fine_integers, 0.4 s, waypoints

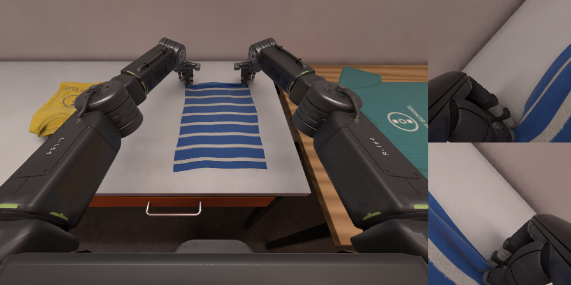R 757 -128 834, 1 0 -100, 99 11 1, 0, tips 14 30 106, 18 43 106, 3 41 106, -11 38 103, -23 40 92. L 754 108 834, 0 0 -100, -99 13 0, 0, tips 12 -29 105, 20 -40 105, 4 -42 106, -10 -39 102, -23 -40 92. Base. Head 0 54. Camera 126 0 1273, 58 0 -81, 0 -100 0
75663,-12758,83375,20899,23420,78,0,1358,2972,10574,1793,4323,10582,294,4113,10595,-1092,3846,10261,-2327,3999,9184,75408,10787,83372,20691,-23606,24,0,1194,-2923,10493,2016,-3950,10452,406,-4171,10617,-1033,-3852,10248,-2348,-4019,9209,0,0,0,17,9498

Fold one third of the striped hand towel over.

75696,-12811,83180,20920,23430,60,5,1458,5172,9774,1693,3223,10182,394,3713,10295,-1091,3839,10261,-2263,4046,9178,75463,10833,83100,20687,-23595,-13,0,1395,-4762,9833,1667,-3081,10006,420,-3505,10268,-1031,-3892,10244,-2341,-4013,9208,0,0,-1,19,9492
